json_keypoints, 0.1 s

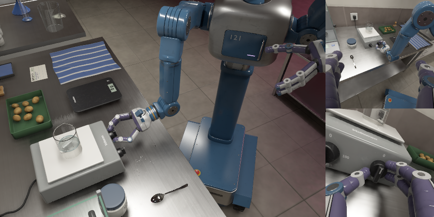R 593 -391 951, 66 -71 -24, -59 -69 41, 25, tips 0 -25 145, 12 17 146, -12 16 147. L 513 90 1305, 17 -88 -44, -96 -25 12, 126, tips 0 75 145, 12 -74 147, -12 -74 147. Camera 1162 -18 1729, -68 -22 -70, -31 95 0
{"right": {"points": [513.4, -305.4, 979.9, 606.1, -375.2, 942.1, 579.5, -406.2, 960.5], "thumb": [0.0, -25.3, 145.1], "index": [11.5, 17.5, 146.4], "middle": [-11.5, 15.6, 146.7]}, "left": {"points": [491.9, 195.7, 1357.3, 442.6, 71.5, 1313.8, 582.9, 108.2, 1295.7], "thumb": [0.0, 75.1, 145.4], "index": [11.5, -74.1, 146.5], "middle": [-11.5, -74.1, 146.5]}}

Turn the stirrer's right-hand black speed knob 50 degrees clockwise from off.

{"right": {"points": [513.0, -306.4, 980.0, 602.0, -380.6, 945.5, 583.7, -401.3, 955.4], "thumb": [0.0, -19.2, 143.6], "index": [11.5, 11.6, 144.5], "middle": [-11.5, 7.7, 143.8]}, "left": {"points": [491.9, 195.6, 1357.2, 442.9, 71.4, 1313.7, 583.1, 108.3, 1295.7]}}
